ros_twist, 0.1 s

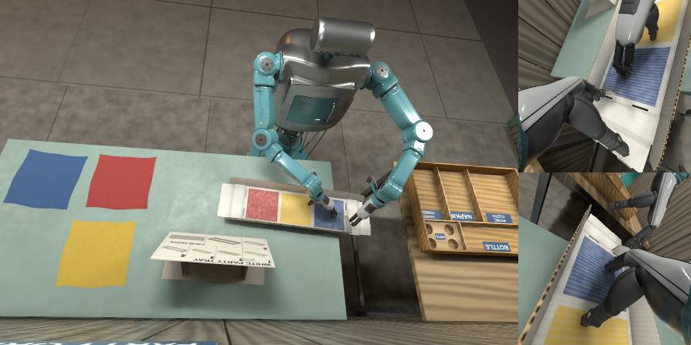R 545 79 815, 7 -1 -100, 42 91 2, 96, tips 16 -11 122, 21 106 124, 4 106 125. L 568 242 865, -21 18 -96, -75 60 27, 96, tips 15 12 123, 21 -104 125, 4 -106 125. Base. Camera 960 -376 2076, -42 11 -90, 0 99 13

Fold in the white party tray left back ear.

right_twist: {linear: {x: 0.000, y: 0.000, z: 0.000}, angular: {x: 0.00, y: 0.00, z: 0.00}}
right_gripper: {position: 0.087}
right_thumb: {thumb_x: 0.000, thumb_y: 0.000, thumb_z: 0.000}
right_index: {index_x: 0.000, index_y: 0.000, index_z: 0.000}
right_middle: {middle_x: 0.000, middle_y: 0.000, middle_z: 0.000}
left_twist: {linear: {x: 0.016, y: -0.045, z: 0.003}, angular: {x: 0.00, y: -0.01, z: -0.24}}
left_gripper: {position: 0.096}
left_thumb: {thumb_x: 0.000, thumb_y: 0.000, thumb_z: 0.000}
left_index: {index_x: 0.000, index_y: 0.000, index_z: 0.000}
left_middle: {middle_x: 0.000, middle_y: 0.000, middle_z: 0.000}
cmd_vel: {linear: {x: 0.000, y: 0.000}, angular: {z: 0.00}}
